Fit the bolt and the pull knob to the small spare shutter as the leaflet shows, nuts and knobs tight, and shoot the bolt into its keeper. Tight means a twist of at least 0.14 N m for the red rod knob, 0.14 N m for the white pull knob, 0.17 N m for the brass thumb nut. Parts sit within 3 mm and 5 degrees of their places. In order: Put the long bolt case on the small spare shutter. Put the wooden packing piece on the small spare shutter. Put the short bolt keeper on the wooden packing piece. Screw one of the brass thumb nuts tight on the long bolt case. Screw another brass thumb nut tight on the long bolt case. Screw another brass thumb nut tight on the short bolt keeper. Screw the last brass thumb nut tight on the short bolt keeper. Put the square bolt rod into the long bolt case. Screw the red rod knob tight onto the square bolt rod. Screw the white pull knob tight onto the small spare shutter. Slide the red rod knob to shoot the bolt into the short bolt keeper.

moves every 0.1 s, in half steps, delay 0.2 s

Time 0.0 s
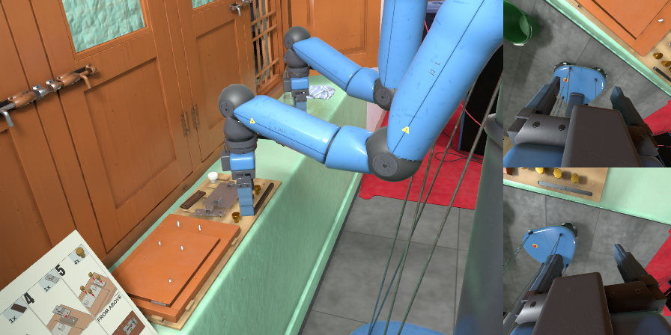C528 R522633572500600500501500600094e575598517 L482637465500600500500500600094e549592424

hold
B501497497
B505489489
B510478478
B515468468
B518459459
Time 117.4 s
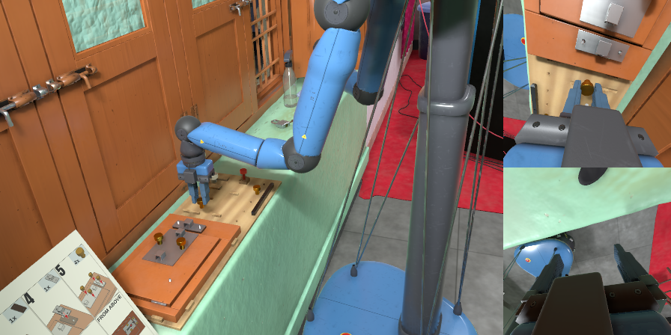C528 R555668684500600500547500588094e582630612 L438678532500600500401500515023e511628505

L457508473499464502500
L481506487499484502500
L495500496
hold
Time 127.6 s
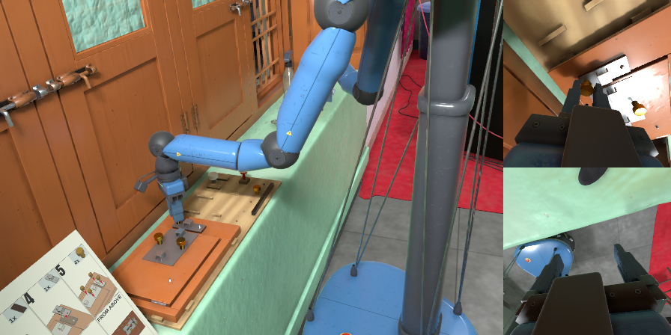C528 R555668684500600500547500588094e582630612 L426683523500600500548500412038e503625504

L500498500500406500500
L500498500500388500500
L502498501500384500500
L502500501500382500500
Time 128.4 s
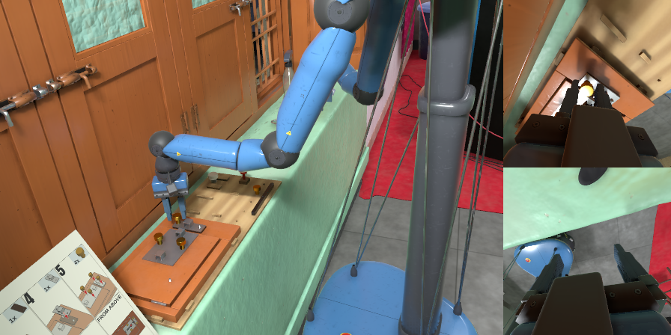C528 R555668684500600500547500588094e582630612 L426683524500600500595500530030e503625504

L500500500500382500500
L500500500500384500500
L502498501500382500500
L500498500500382500500
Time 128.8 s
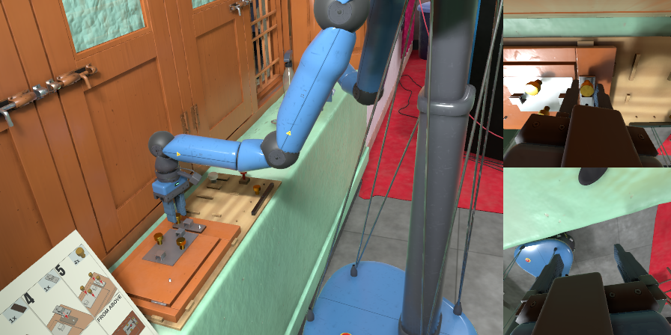C528 R555668684500600500547500588094e582630612 L426683524500600500536500593030e503625504

L500500500500382500500
L500500500500382500500
L500500500500384500500
L500500500500384500500
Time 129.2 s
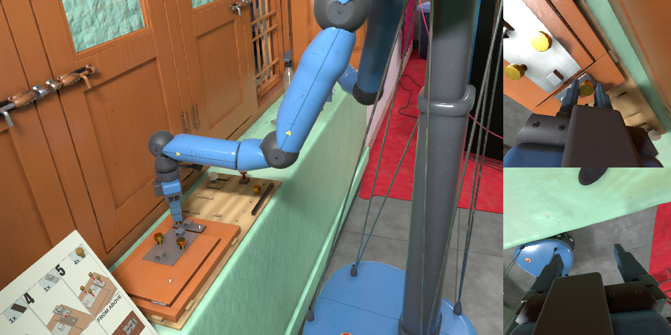C528 R555668684500600500547500588094e582630612 L426683524500600500450500586030e503625504

L501498498499382502500
L501500498499382502500
L502502501500390500469
L500500500500432500500
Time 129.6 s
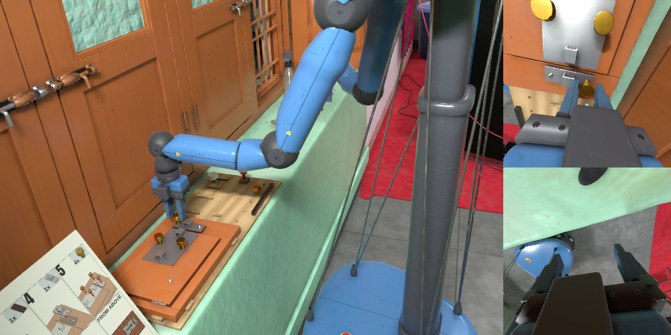C528 R555668684500600500547500588094e582630612 L426683523500600500401500515030e503625504

hold
hold
L500500500500500500500
hold
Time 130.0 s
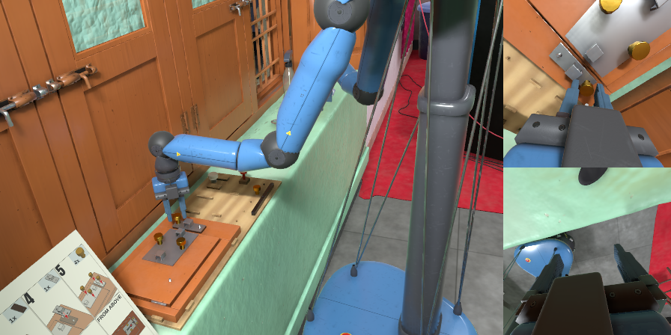C528 R555668684500600500547500588094e582630612 L426683523500600500403500474024e503625504

L500500500500508500500
L500500500500550500500
L500500500500594500500
L500500500500612500500
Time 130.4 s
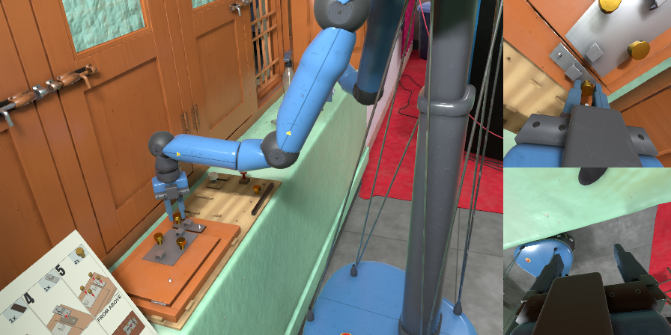C528 R555668684500600500547500588094e582630612 L426683523500600500402500481023e503625504

L500500500500616500500
L500500500501618498500
L500500500501618498500
L501500498500618500500
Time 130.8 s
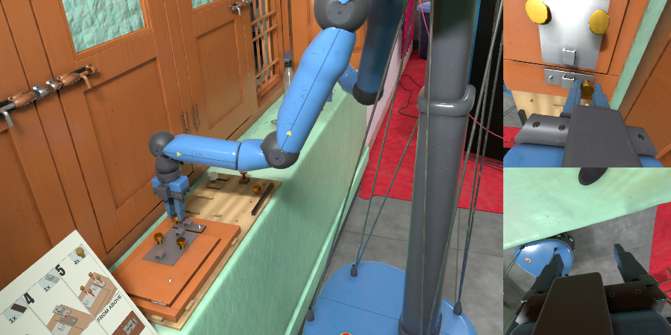C528 R555668684500600500547500588094e582630612 L426683523500600500421500562023e503625504

L501500498500618500500
L500500500500618500500
L500498500500618500500
L502498501500618500500
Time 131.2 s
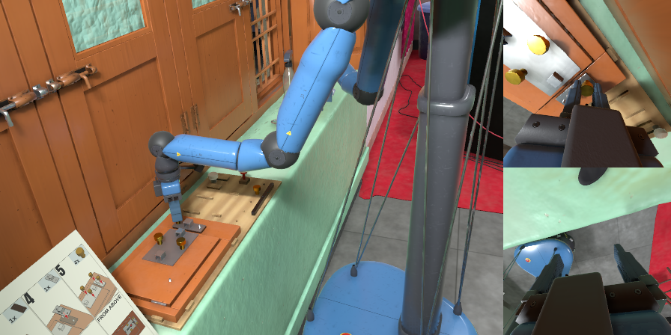C528 R555668684500600500547500588094e582630612 L426683523500600500499500600023e503625504

L503500499500618500500
L502500501500618500500
L500500500500616500500
L500498500500616500500
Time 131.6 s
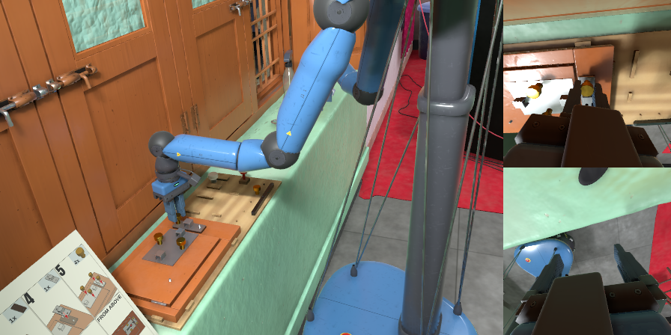C528 R555668684500600500547500588094e582630612 L426683523500600500578500563023e503625504

L500498500500618500500
L500498500500618500500
L500498500500618500500
L500498500500618500500
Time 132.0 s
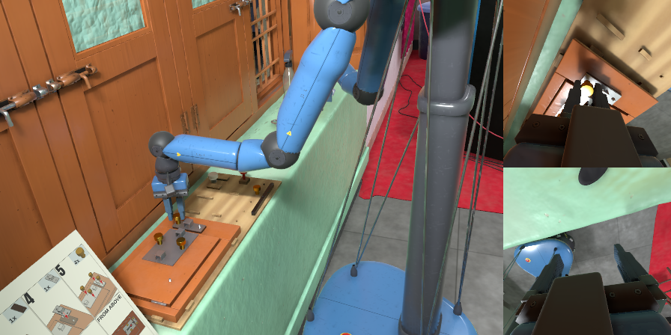C528 R555668684500600500547500588094e582630612 L426683523500600500598500479023e503625504

L500500500500610500500
L500500500500568500500
L500500500500524500500
hold
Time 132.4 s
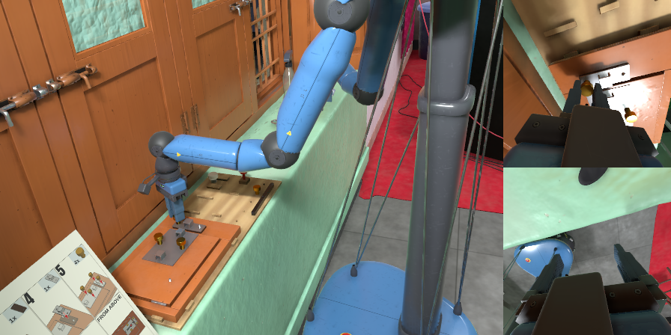C528 R555668684500600500547500588094e582630612 L426683523500600500551500414023e503625504

hold
L500500500500500500515
L500500500500500500507
hold
hold
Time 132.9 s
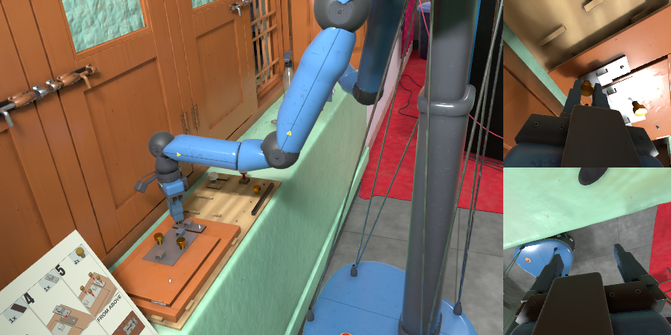C528 R555668684500600500547500588094e582630612 L426683523500600500547500412024e503625504

L500498500500492500500
L501498498500450500500
L501498498500406500500
L501498498500386500500
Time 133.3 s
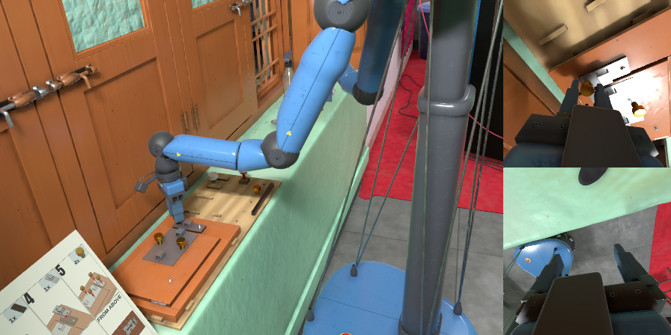C528 R555668684500600500547500588094e582630612 L426683523500600500561500421030e503625504

L500498500500382500500
L500500500500382500500
L502500501500384500500
L502500501500382500500
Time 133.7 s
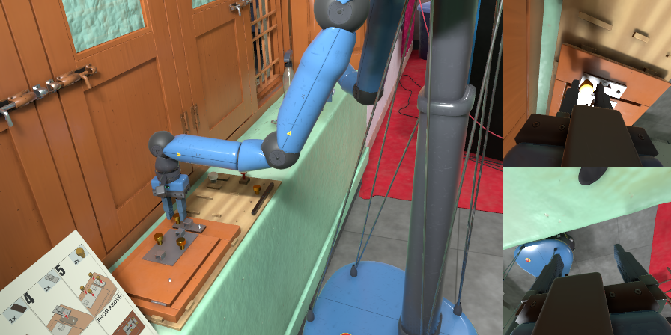C528 R555668684500600500547500588094e582630612 L426683523500600500600500497030e503626504

L500498500500382500500
L498498499500382500500
L500498500500384500500
L500500500501384498500
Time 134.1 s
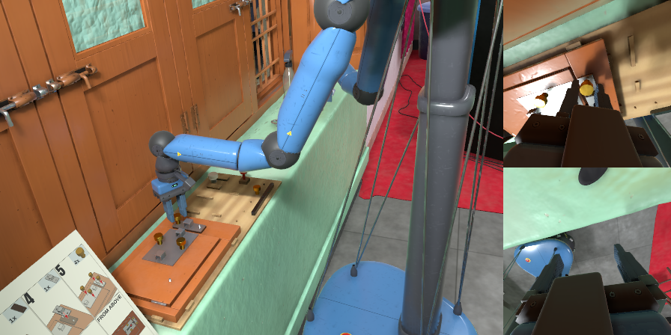C528 R555668684500600500547500588094e582630612 L426683523500600500565500576030e503626504

L500500500500382500500
L500500500500382500500
L502500501500382500500
L500500500500382500500
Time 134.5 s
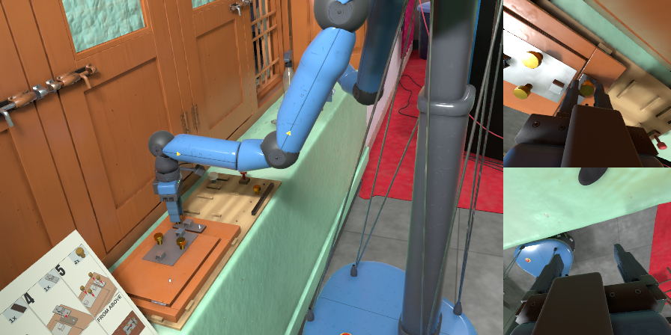C528 R555668684500600500547500588094e582630612 L426683524500600500481500598030e503625504

L500500500500382500500
L500500500500382500500
L502500501500384500500
L500500500500384500500
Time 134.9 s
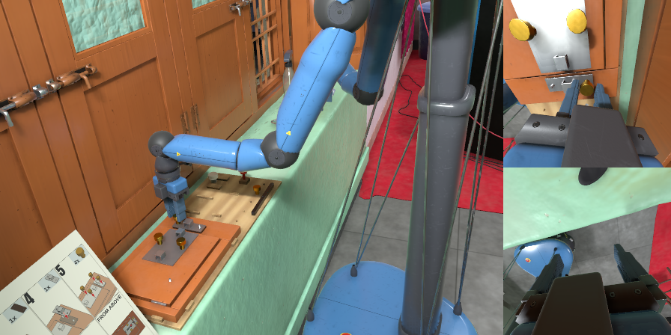C528 R555668684500600500547500588094e582630612 L426683524500600500411500547030e503625504

L500500500500390500470
L500500500499432502500
L500500500499476502500
hold
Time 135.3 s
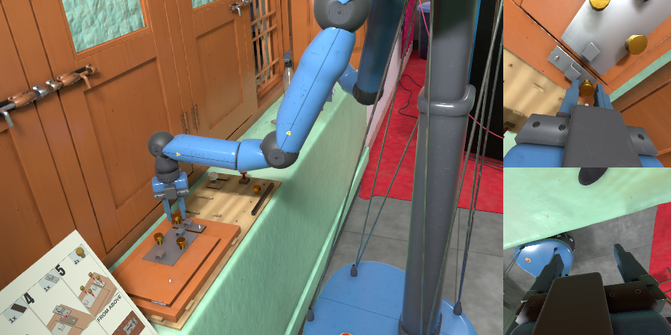C528 R555668684500600500547500588094e582630612 L426683524500600500403500475030e503625504

hold
hold
L501500498500508500500
L500500500500550500500
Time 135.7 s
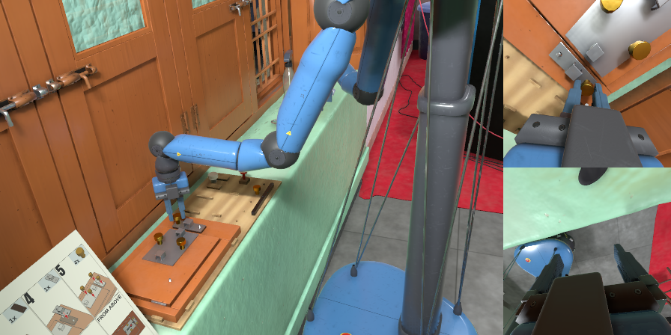C528 R555668684500600500547500588094e582630612 L426683524500600500404500474023e503625504

L500498500500594500500
L500498500501614498500
L501498498501618498500
L498498499500618500500
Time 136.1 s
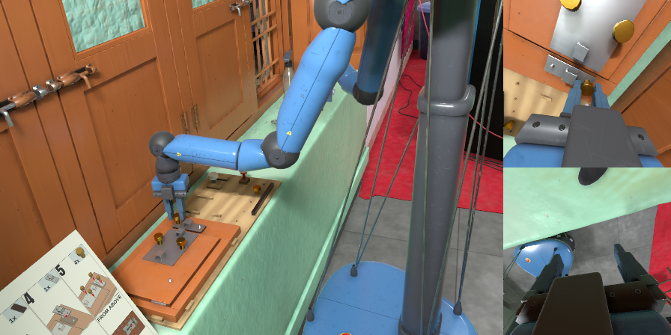C528 R555668684500600500547500588094e582630612 L426683524500600500405500532023e503625504

L498498499500618500500
L498498499500618500500
L498498499500618500500
L498498499500618500500
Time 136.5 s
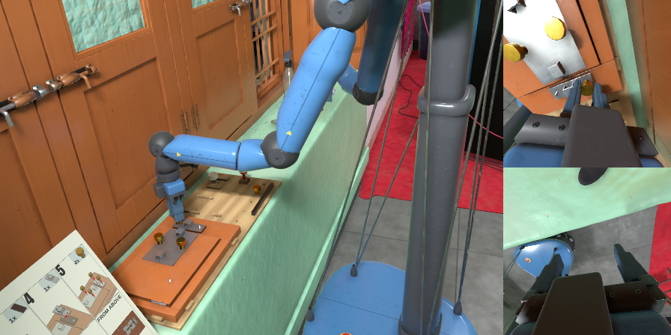C528 R555668684500600500547500588094e582630612 L426683524500600500466500594023e503625504

L498498499500616500500
L498498499502618501500
L498498499502618501500
L500498500500618500500
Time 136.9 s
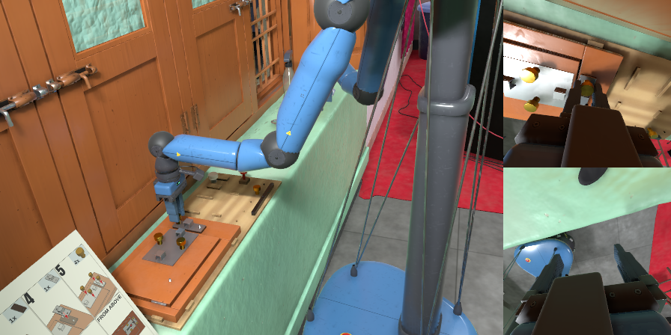C528 R555668684500600500547500588094e582630612 L426683523501600500552500585023e503625504

L500498500500618500500
L500498500500616500500
L500498500500616500500
L500498500502618501500
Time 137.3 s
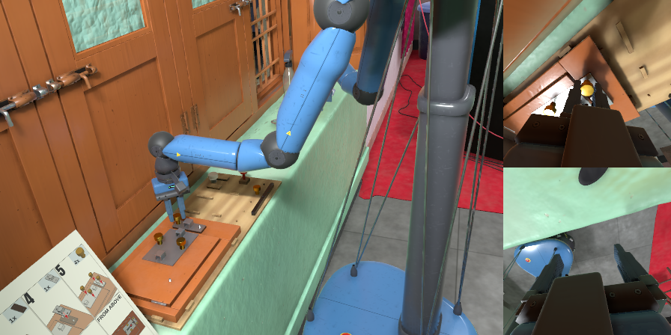C528 R555668684500600500547500588094e582630612 L426683523500600500599500513023e503625504

L500498500502618501500
L500498500500618500500
L500498500500610500500
L500498500500568500500
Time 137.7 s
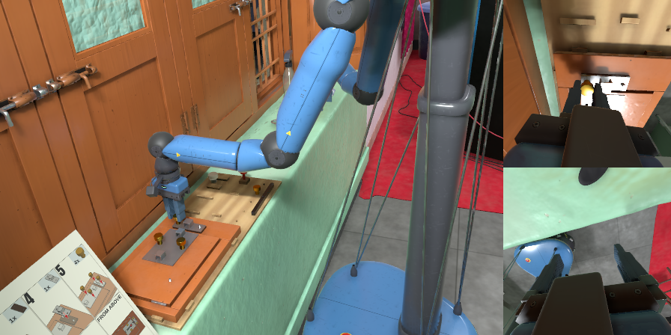C528 R555668684500600500547500588094e582630612 L426683523500600500572500430023e503625504

hold
L500498500500504500500
hold
hold
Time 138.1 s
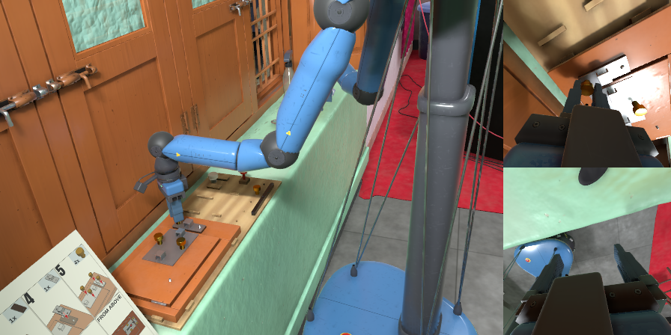C528 R555668684500600500547500588094e582630612 L426683523500600500548500412023e503625504

hold
hold
L500496500
hold
hold
L500496500500500500515
L500496500500500500507
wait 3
L503500499
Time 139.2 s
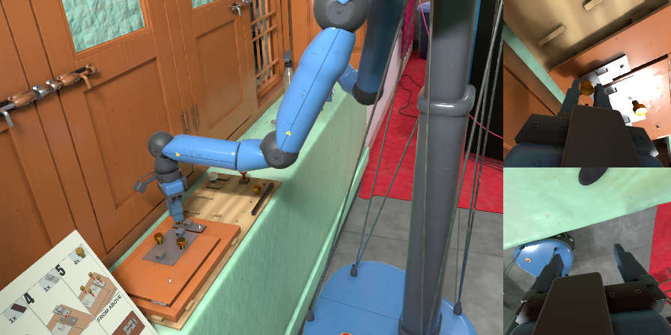C528 R555668684500600500547500588094e582630612 L425683523500600500547500412038e503625504

hold
hold
hold
hold
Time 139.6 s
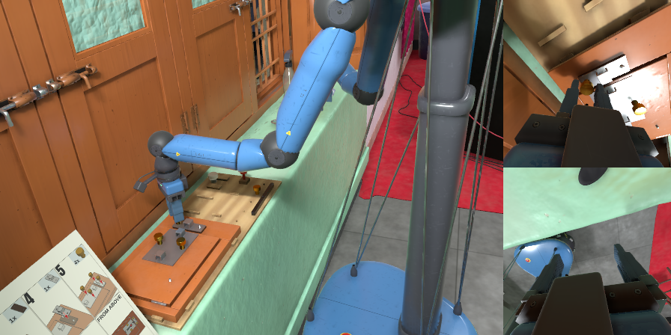C528 R555668684500600500547500588094e582630612 L426683523501600500547500412030e503625504

L500500500500472500500
L500498500500426500500
L500498500499394502500
L501498498500384500500
L502500501500382500500
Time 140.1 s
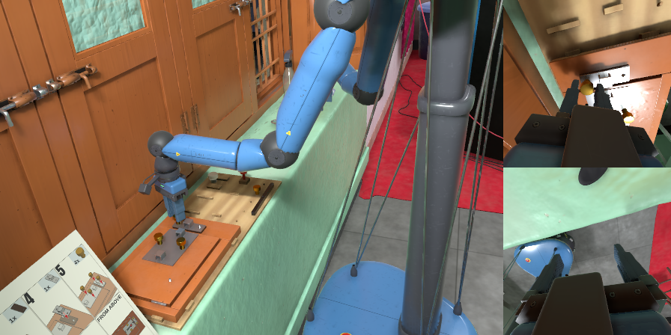C528 R555668684500600500547500588094e582630612 L426683523500600500583500444030e503625504

L500500500500382500500
L500500500500382500500
L500498500500382500500
L500498500500382500500
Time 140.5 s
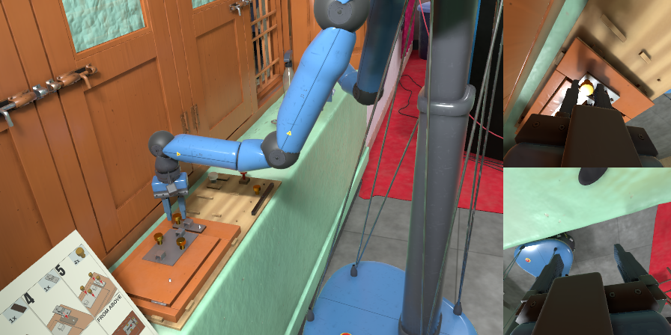C528 R555668684500600500547500588094e582630612 L426683523500600500595500530030e503625504

L500498500500384500500
L501500498500384500500
L501500498500382500500
L500500500500382500500
